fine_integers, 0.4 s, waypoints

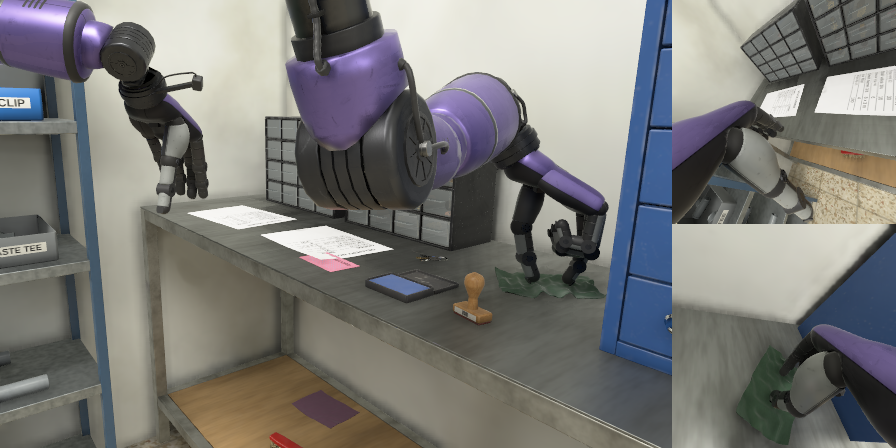R 630 -808 911, -1 1 -100, 3 -100 -2, 21, tips 26 48 217, 27 116 219, 11 76 130, -17 71 116, -37 69 104. L 764 -24 1009, 0 0 -100, -100 0 0, 168, tips 26 19 216, 37 -182 218, 7 -183 219, -22 -184 213, -49 -181 180. Camera -349 -502 1207, 97 11 -22, 11 -99 1
63034,-80824,91072,-31262,-520,101,2139,2598,4822,21727,2681,11576,21940,1103,7587,12963,-1700,7067,11556,-3707,6851,10433,76437,-2445,100870,22213,-22198,14,16800,2644,1858,21618,3682,-18247,21827,700,-18306,21923,-2186,-18394,21277,-4904,-18085,17996

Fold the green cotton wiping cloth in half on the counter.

62981,-80883,90621,-31257,-521,107,2177,2617,4803,21731,2781,11574,21940,1075,7608,13018,-1708,7063,11583,-3737,6856,10415,76446,-2441,100850,22218,-22206,9,16800,2643,1858,21618,3682,-18247,21827,700,-18306,21923,-2186,-18394,21277,-4904,-18085,17996
